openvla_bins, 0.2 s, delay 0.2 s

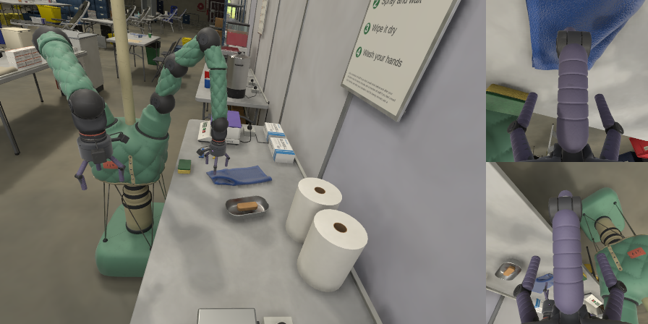R -438 55 754, -14 84 52, -99 -8 -14, 102. L -138 32 1238, -13 85 52, 85 36 -37, 102. Camera 759, 14 -84 -52

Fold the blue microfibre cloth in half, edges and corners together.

128 128 128 128 128 128 255 124 130 129 135 93 118 155
